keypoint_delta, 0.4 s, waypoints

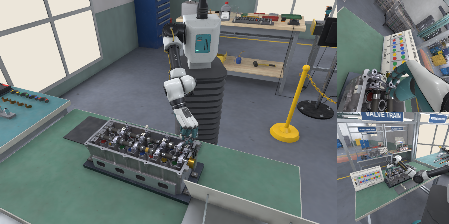R 62 645 729, -14 97 -18, 67 -3 -74, 11, tips 15 32 125, 25 58 126, 6 59 125, -9 40 59, -20 38 54. Base. Camera 853, -1 57 82, 100 3 0

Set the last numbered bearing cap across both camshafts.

R358501552512499486501500507t501514496i499494498m499495498r500500500l500501500 B500500500
